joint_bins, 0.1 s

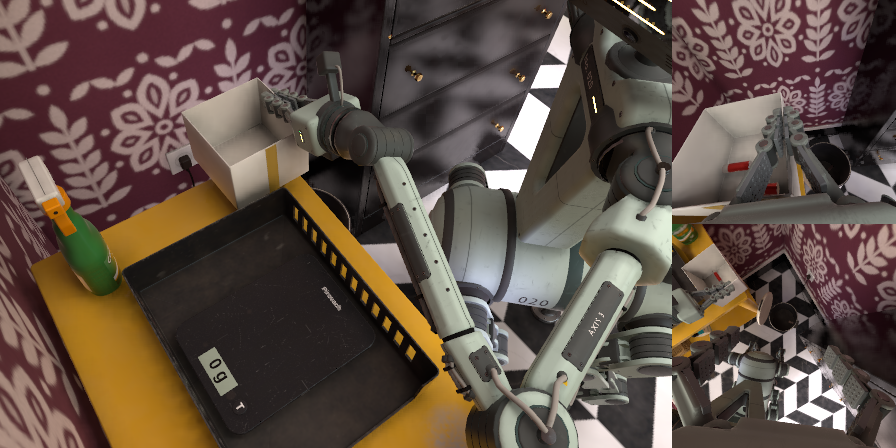R joints 151 33 -102 83 126 -101 53, 480 -125 1165, 33 8 -94, 2 -100 -8, 116. L joints 77 64 -64 126 -113 41 28, 589 92 928, 69 -62 -38, -67 -74 0, 2. Torso joints 206. Camera 426 675 1466, 5 -57 -82, -99 -16 4

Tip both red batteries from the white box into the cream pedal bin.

128 128 128 128 128 128 128 255 129 128 129 128 129 129 128 0 128
